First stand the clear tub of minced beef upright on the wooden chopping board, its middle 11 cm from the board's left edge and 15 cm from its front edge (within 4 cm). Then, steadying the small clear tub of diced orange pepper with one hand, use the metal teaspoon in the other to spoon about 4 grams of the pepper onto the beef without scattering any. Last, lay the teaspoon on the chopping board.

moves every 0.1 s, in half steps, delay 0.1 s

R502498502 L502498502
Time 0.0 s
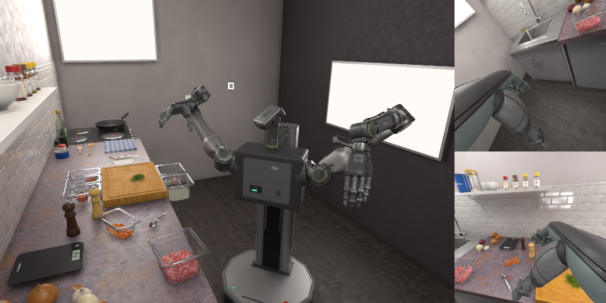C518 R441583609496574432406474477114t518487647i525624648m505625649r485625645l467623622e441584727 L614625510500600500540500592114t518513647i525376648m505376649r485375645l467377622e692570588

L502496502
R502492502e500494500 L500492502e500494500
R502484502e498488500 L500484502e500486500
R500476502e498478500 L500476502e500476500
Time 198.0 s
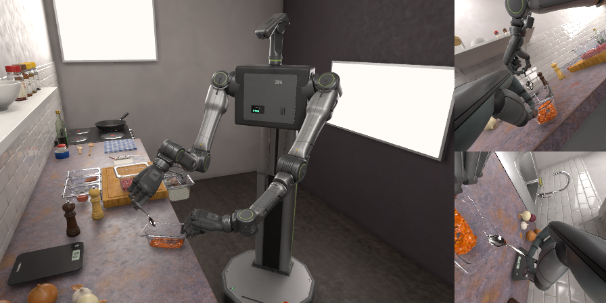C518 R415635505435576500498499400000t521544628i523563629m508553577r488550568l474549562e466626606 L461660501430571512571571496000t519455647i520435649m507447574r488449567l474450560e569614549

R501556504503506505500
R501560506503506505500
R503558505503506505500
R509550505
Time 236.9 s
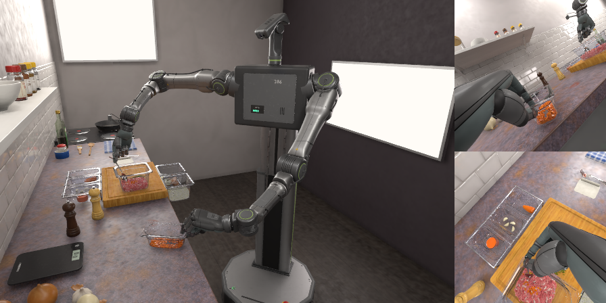C518 R357631624500574432449558563000t518547647i520562649m508554575r488551567l474550561e403542714 L461660501430571512571571496000t519456648i520435649m507447574r488449567l474450560e569614549

hold
hold
hold
hold
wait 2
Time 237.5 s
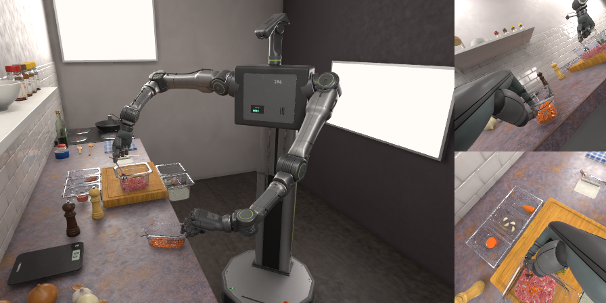C518 R357631624500574432449558563000t518547647i520562649m508554575r488551567l474550561e403542714 L461660501430571512571571496000t519456648i520435649m507447574r488449567l474450560e569614549

hold
hold
hold
hold
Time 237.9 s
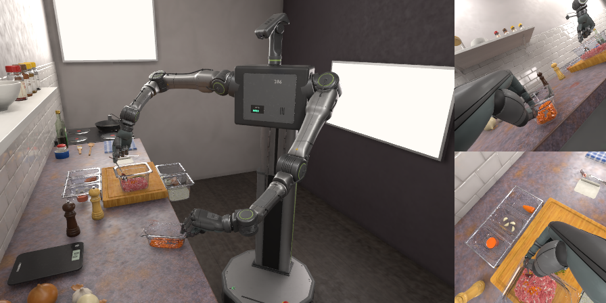C518 R357631624500574432449558563000t518547647i520562649m508554575r488551567l474550561e403542714 L461660501430571512571571496000t519456648i520435649m507447574r488449567l474450560e569614549

hold
hold
hold
hold
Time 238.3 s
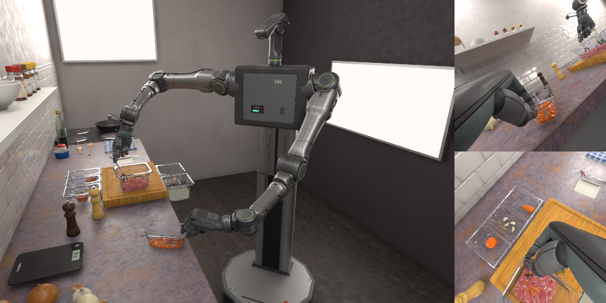C518 R357631624500574432449558563000t518547647i520562649m508554575r488551567l474550561e403542714 L461660501430571512571571496000t519456648i520435649m507447574r488449567l474450560e569614549

hold
hold
hold
hold
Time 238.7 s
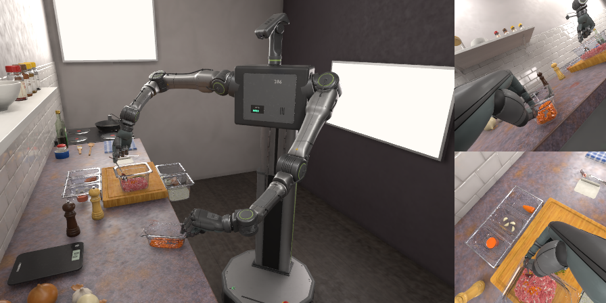C518 R357631624500574432449558563000t518547647i520562649m508554575r488551567l474550561e403542714 L461660501430571512571571496000t519456648i520435649m507447574r488449567l474450560e569614549

hold
hold
hold
hold
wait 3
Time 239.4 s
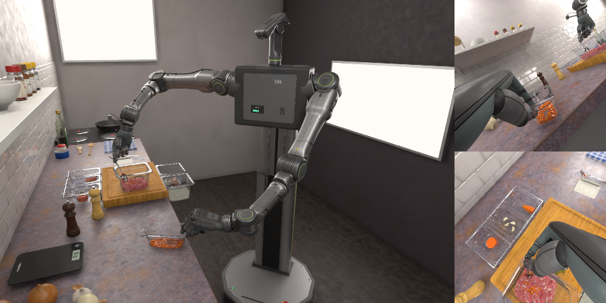C518 R357631624500574432449558563000t518547647i520562649m508554575r488551567l474550561e403542714 L461660501430571512571571496000t519456648i520435649m507447574r488449567l474450560e569614549

R500486502498494498500
R496478501495490495500
R492472499488484488500
R495472495480480483500
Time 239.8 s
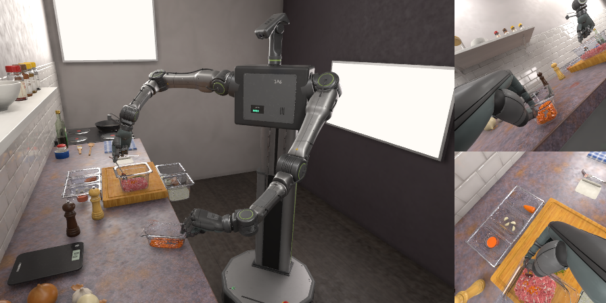C518 R357630624503573431448560561000t518547647i520562649m508554575r488551567l474550561e403536713 L461660501430571512571571496000t519456648i520435649m507447574r488449567l474450560e569614549

R495472491475478478500
R498474490472478473500
R496476487470478471500
R498478486470478471500
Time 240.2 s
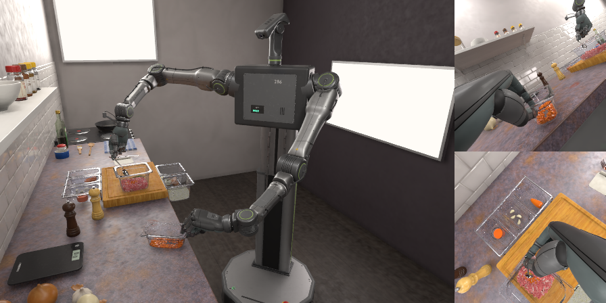C518 R356626621521562424450573546000t518547647i520562649m508554575r488551567l474550561e403533713 L461660501430571512571571496000t519455648i520435649m507447574r488449567l474450560e569614549

R500480484468476471500
R503478480468476471500
R512470472471476475500
R523462457478480482500
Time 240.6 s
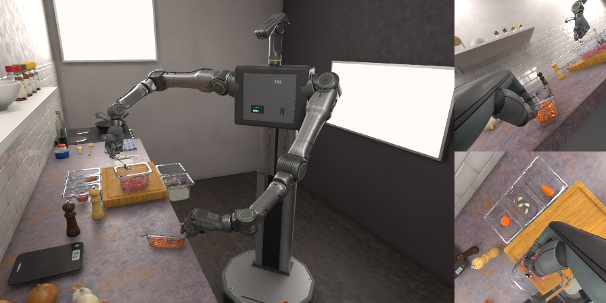C518 R357622618540544419459587527000t518547647i520562649m508554575r488551567l474550561e403544713 L461660501430571512571571496000t519456648i520435649m507447574r488449567l474450560e569614549

R539454431487484494500
R555452407495488505500
R568456389500488512500
R571464381502490514500
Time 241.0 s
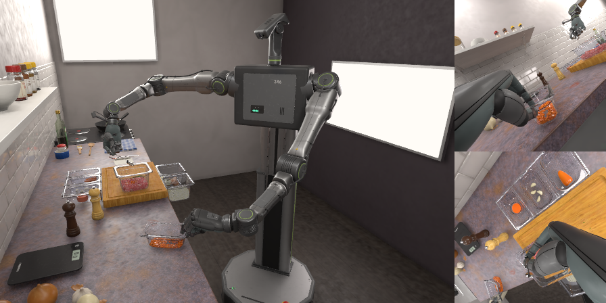C518 R363616607548536420460590517000t518547647i520562649m508554575r488551567l474550561e401546709 L461660501430571512571571496000t519455648i520435649m507447574r488449567l474450560e569614549

R572476378502490514500
R570484375502492514500t505519493i503482493
R570492373502492514500
R570496373502492514500
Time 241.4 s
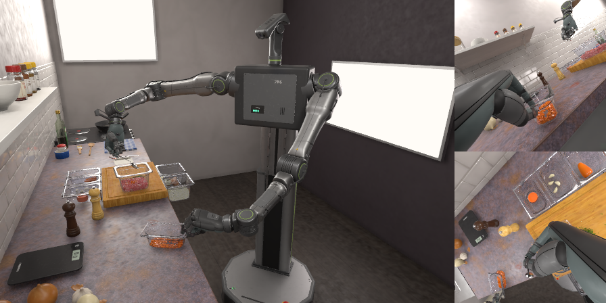C518 R374613587550542424452586516000t519548647i520562649m508554575r488551567l474550561e399561700 L461660501430571512571571496000t519455648i520435649m507447574r488449567l474450560e569614549

R571500371502492514500
R571504371502492514500
R571508371504492515500
R570512373504492515500
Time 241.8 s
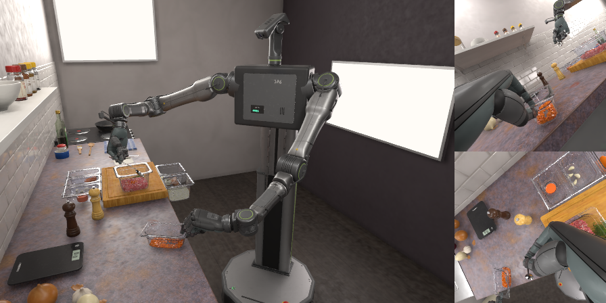C518 R385613567550547427445582515000t519548647i520562650m508554575r488551567l474550561e401582680 L461660501430571512571571496000t519455648i520435649m507447574r488449567l474450560e569614549

R570516373504492515500
R570520373504490515500
R570524375504490515500
R570528375504492515500
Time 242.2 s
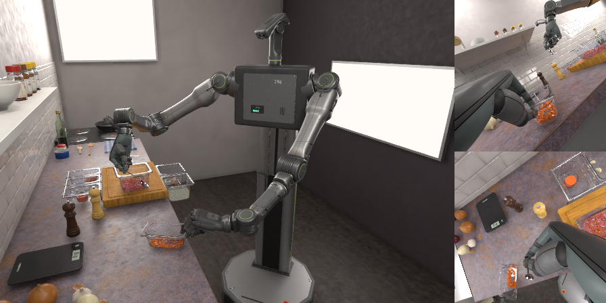C518 R396617546550552431438577513000t519548647i520562650m508554575r488551567l474550561e409600655 L461660501430571512571571496000t519455648i520435649m507447574r488449567l474450560e569614549

R570534377502492514500
R567540381502492514500
R561546394502492514500
R553548409504494513500
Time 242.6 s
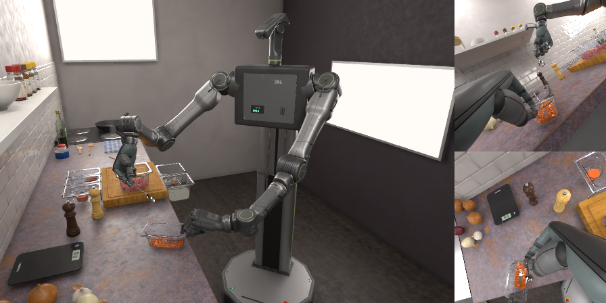C518 R406623526549557434431572511000t519548647i520562650m508554575r488551567l474550561e422610632 L461660501430571512571571496000t519455648i520435649m507447574r488449567l474450560e569614549

R541542433502496510500
R529532454501498508500
R518520476
Rt503518493i504481492
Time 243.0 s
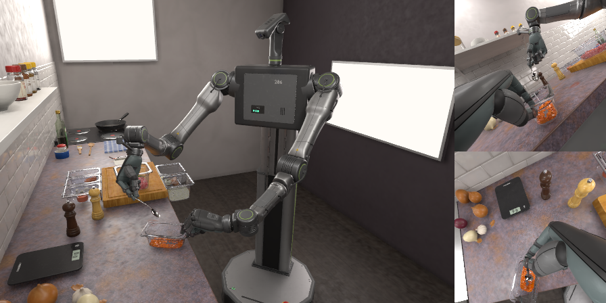C518 R413630515548560436427568510000t519548647i520562650m508554575r488551567l474550561e431614622 L461660501430571512571571496000t519455648i520435649m507447574r488449567l474450560e569614549

hold
Ri499480491
Rt503513495i492487494
R502498502502500500500t503506498i496492496
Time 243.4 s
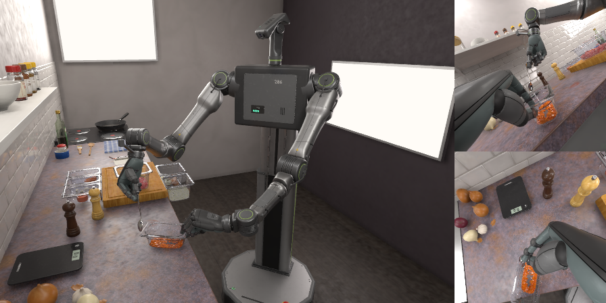C518 R413631514547561436427567509000t514559643i525552646m508554575r488551567l474550561e432615622 L461660501430571512571571496000t519455648i520435649m507447574r488449567l474450560e569614549

Ri500490495
hold
Rt510507498
hold
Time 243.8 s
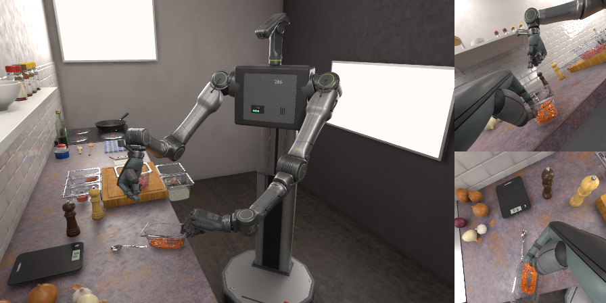C518 R413631514547561437427567510000t509558643i521552646m508554575r488551567l474550561e432615621 L461660501430571512571571496000t519455648i520435649m507447574r488449567l474450560e569614549

hold
hold
hold
hold
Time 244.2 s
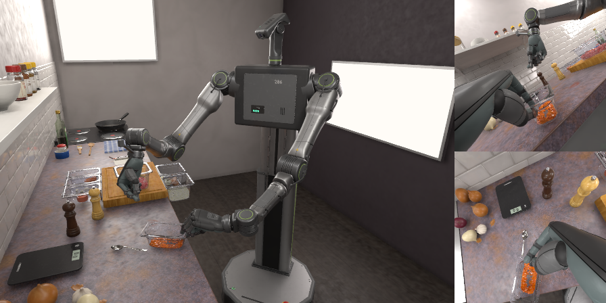C518 R413631514547561437427567510000t509558643i522552646m508554575r488551567l474550561e432615621 L461660501430571512571571496000t519455648i520435649m507447574r488449567l474450560e569614549

hold
hold
hold
hold
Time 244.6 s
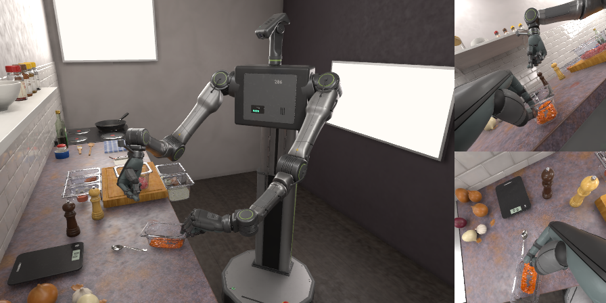C518 R413631514547561437427567510000t509558643i522552646m508554575r488551567l474550561e432615621 L461660501430571512571571496000t519455648i520435649m507447574r488449567l474450560e569614549

Rt509508498
Rt508504500i501497499
Rt504487505i498517505m500500502r500500501
Rt505462508i496543507m500501505r500498503l501499502
Rt503445506i496559504m500500508r500498504l501497506
Rt506448501i498553497m500497510r500498506l502496506
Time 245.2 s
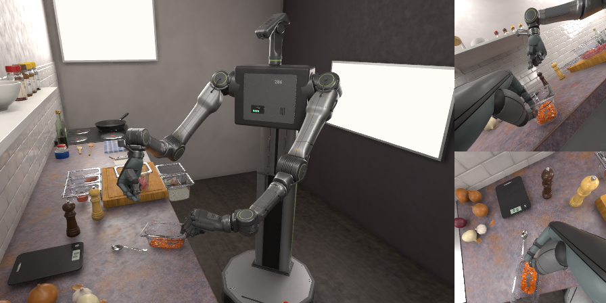C518 R413631514547561437427567510015t512535650i519581653m508554578r488550569l474549562e432615621 L461660501430571512571571496000t519455648i520435649m507447574r488449567l474450560e569614549

Rt506467497i500529495m500497506l500499504
Rt505482497i500514496m500499505l500500502
Rt502490498r500500502l500500502
Rr500500502
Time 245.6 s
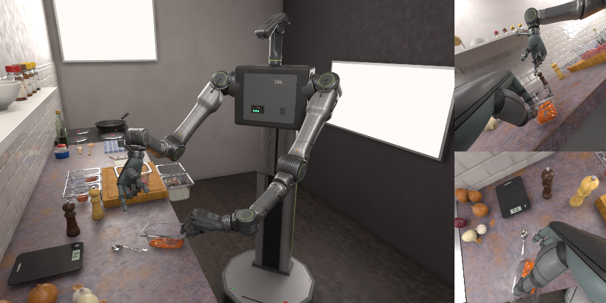C518 R413631514547561437427567510078t518491648i518623648m508551587r488549574l474547568e432615621 L461660501430571512571571496000t519455648i520435649m507447574r488449567l474450560e569614549

R502496500t500503500i500493501r500499504l501500503
R490490502497494504500t500508501i500489502
R475482504497486508500t500511500i500488501
R455476505496476514500t500511500i500489500r500500501
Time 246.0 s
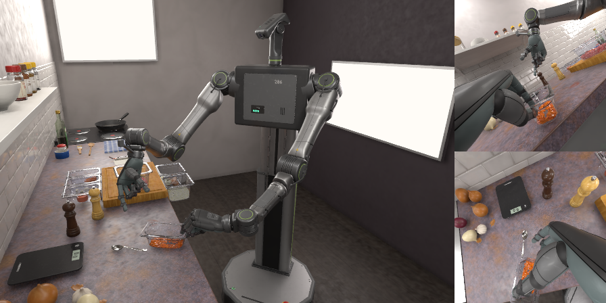C518 R412631514548561437426567509071t519495648i518615649m508552588r488548578l475547571e430614622 L461660501430571512571571496000t519455648i520435649m507447574r488449567l474450560e569614549

R444474506497468520500t499511500i500490500
R443476501497464522500t499510500i500490498
R450482498496460524500t500509497i500490492
R456488495496460524500t500510491i500490487
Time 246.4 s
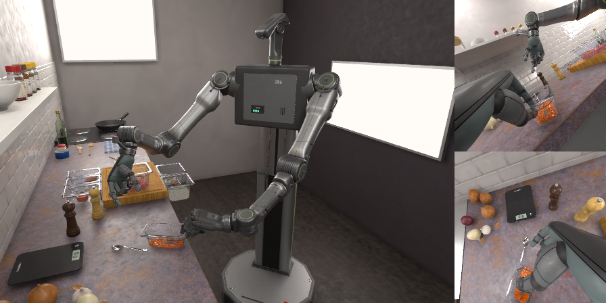C518 R403627515552565445420559494050t518508648i518600648m508552588r488548578l475547571e424608623 L461660501430571512571571496000t519455648i520435649m507447574r488449567l474450560e569614549

R465496493496460526500t501511484i501491484
R469500491496460526500t501509484i501491489
R475504490496460526500t501508489i501491494
R479508489498460524500t501508495i501491498
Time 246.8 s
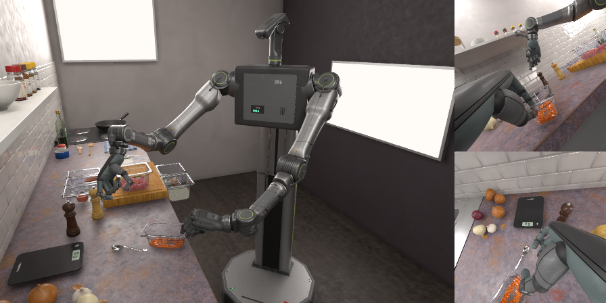C518 R397627514554571456416547473029t519522631i519587630m508552588r488548578l475547571e421604621 L461660501430571512571571496000t519455648i520435649m507447574r488449567l474450560e569614549

R484510487498460524500t501510499
R488512486498460524500i501495500
R492514485496460526500t501505500i501496500
R496518485496460526500t500502500i500500501
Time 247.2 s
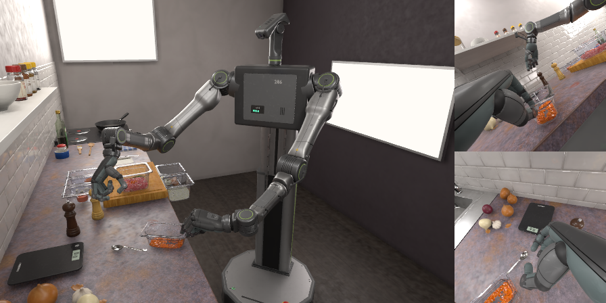C518 R394630512553579469420535451014t520533628i521578629m508552588r488548578l475547571e421602618 L461660501430571512571571496000t519455648i520435649m507447574r488449567l474450560e569614549

R498520484496458526500t500499499i500497499m500500499r500500499l500500499
R501522482496458524500t500497500i500499500m499500500r500500501l500499500
R503524482496460524500t500501500i500498500r500500501l500499500
R505526483496460524500t500501500i500499500r500500501l500500501
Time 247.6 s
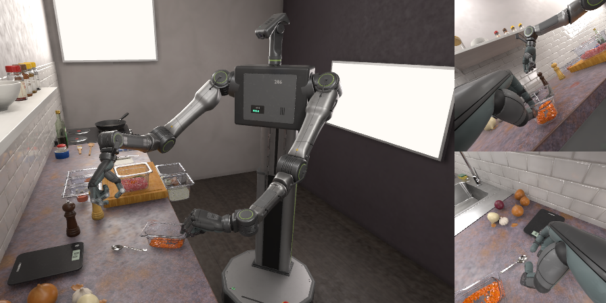C518 R393634509549585478429524434014t520532628i521576629m507552588r488548579l475546571e422601615 L461660501430571512571571496000t519455648i520435649m507447574r488449567l474450560e569614549

R509528483496460524500t501506498i501495498m500500498r500501497l500501498
R513528480496460526500t500502500i500499500m501500500r500500499l500501500
R518532478496460526500t500501500i500499500
R522534477496460526500t500504499i500496499m500500499r500500499l501500499
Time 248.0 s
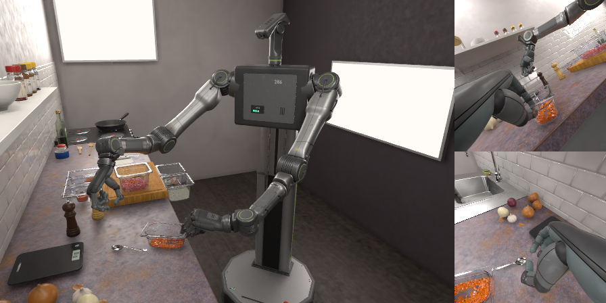C518 R393639507541590487443514419009t521536627i521574629m508551587r488548578l474547570e424601611 L461660501430571512571571496000t519455648i520435649m507447574r488449567l474450560e569614549

R524538477496458524500t500501500i500501500m500500501r500500501l501500500
R530542476496458524500i500502501
R534544477496460524500
R542548476496460524500
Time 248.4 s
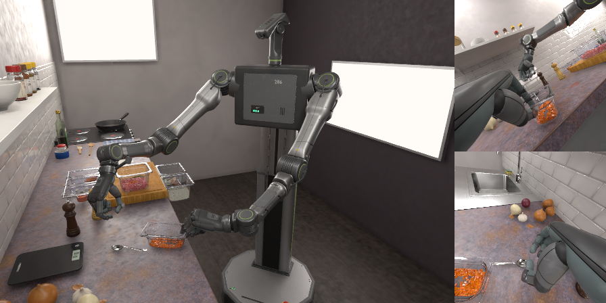C518 R396646503531595494462506408008t521537628i521575629m508551588r488548578l475547570e428601606 L461660501430571512571571496000t519455648i520435649m507447574r488449567l474450560e569614549

R549554473496460524500
R557556472496462524500
R559558475497466520500
R554552480498476516500
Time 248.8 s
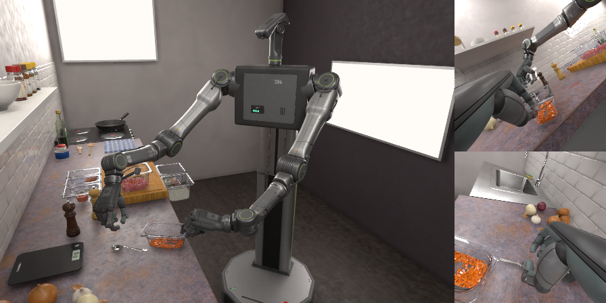C518 R403656498519598498483501401009t521537628i521575630m508551588r488548579l475547571e434603601 L461660501430571512571571496000t519455648i520435649m507447574r488449567l474450560e569614550

R543546486498484510500
R531542493
R522540499
R520538501
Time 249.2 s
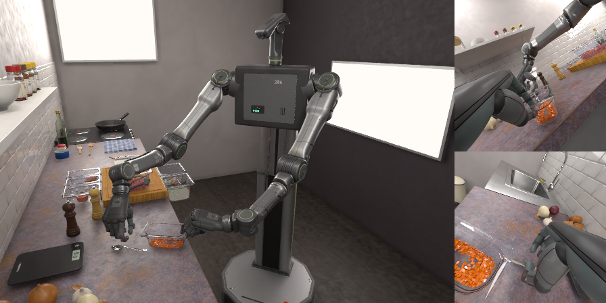C518 R409664496514599498493499400009t521537628i521575630m508551588r488548579l475547571e439605599 L461660501430571512571571496000t519455648i520435649m507447574r488449567l474450560e569614550

R516534500
R512522502
hold
hold
